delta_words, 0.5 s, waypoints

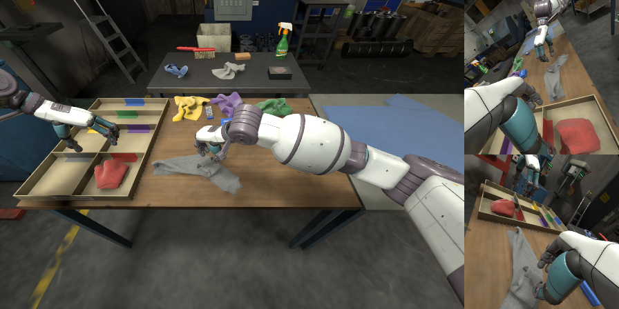R -85 510 418, -8 99 6, -78 -10 62, 34, tips 21 31 153, 30 85 155, 6 85 155. L -478 448 420, 0 100 -1, -94 0 -34, 92, tips 21 -2 153, 30 -114 155, 6 -114 154. Base. Head 0 50. Camera 1410, 0 77 64, 100 0 0

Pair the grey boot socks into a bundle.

R right 77 down 27 near 67 tipnear 3 cw 1 tipright 4 open 2t500499500i500501500m500501500 L right 0 open 1t500500500m500501500 B500500500 E499500
